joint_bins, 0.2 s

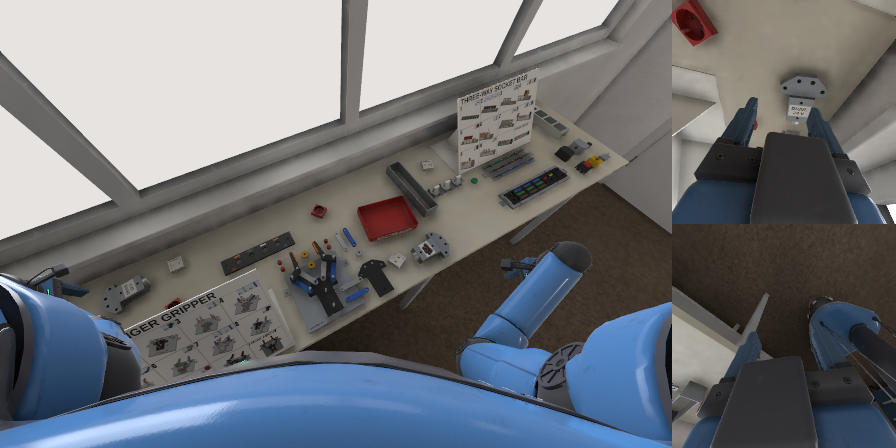R joints 47 9 93 0 -102 46, 362 -515 95, 0 0 -100, -100 5 0, 72. L joints 71 34 60 9 -101 53, 279 700 124, 10 -17 -98, 84 55 -1, 72. Torso joints 776. Base. Camera 98 1 886, 51 1 -86, 2 -100 0

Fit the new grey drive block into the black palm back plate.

128 129 127 128 128 128 195 110 124 129 120 142 149 196 128 128 128 128
